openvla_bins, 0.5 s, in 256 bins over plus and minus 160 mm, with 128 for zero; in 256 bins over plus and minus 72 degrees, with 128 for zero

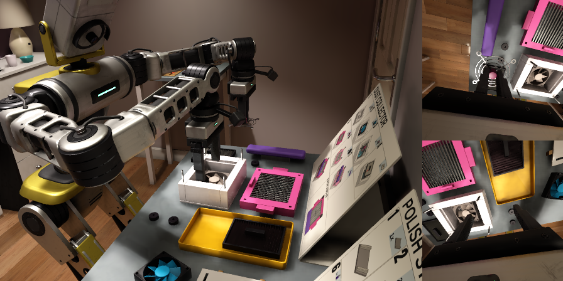R -7 58 842, 6 90 43, -35 42 -84, 88. L 100 -69 1094, 5 90 43, -36 42 -84, 16. Base. Camera 1351, -6 -90 -43

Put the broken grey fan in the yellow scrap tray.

131 103 189 128 128 128 205 128 128 128 128 128 128 24 128 128 128
